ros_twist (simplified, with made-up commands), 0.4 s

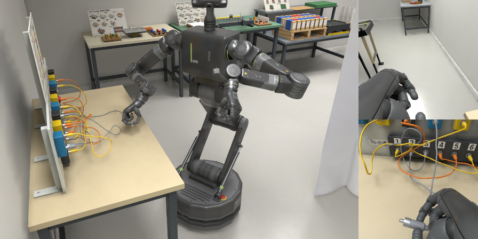R 473 -174 58, 38 40 -84, 73 -69 0, 2, tips 17 34 106, 19 57 107, 7 45 63, -10 43 55, -22 42 51. L 436 335 236, 51 -24 -82, -42 -91 0, 12, tips 17 -28 106, 17 -66 108, 7 -44 74, -10 -40 66, -21 -39 60. Base. Camera 1466 893 880, -70 -53 -48, -60 80 -2

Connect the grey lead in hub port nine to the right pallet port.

right_twist: {linear: {x: -0.124, y: -0.187, z: 0.072}, angular: {x: -0.03, y: 0.05, z: -0.82}}
right_gripper: {position: 0.000}
right_thumb: {thumb_x: 0.000, thumb_y: 0.000, thumb_z: 0.000}
right_index: {index_x: 0.000, index_y: 0.000, index_z: 0.000}
right_middle: {middle_x: 0.000, middle_y: 0.000, middle_z: 0.000}
right_ring: {ring_x: 0.000, ring_y: 0.000, ring_z: 0.000}
right_little: {little_x: 0.000, little_y: 0.000, little_z: 0.000}
left_twist: {linear: {x: -0.001, y: 0.000, z: 0.001}, angular: {x: 0.00, y: 0.00, z: 0.00}}
left_gripper: {position: 0.012}
left_thumb: {thumb_x: 0.000, thumb_y: 0.000, thumb_z: 0.000}
left_index: {index_x: 0.000, index_y: 0.000, index_z: 0.000}
left_middle: {middle_x: 0.000, middle_y: 0.000, middle_z: 0.000}
left_ring: {ring_x: 0.000, ring_y: 0.000, ring_z: 0.000}
left_little: {little_x: 0.000, little_y: 0.000, little_z: 0.000}
cmd_vel: {linear: {x: 0.000, y: 0.000}, angular: {z: 0.000}}
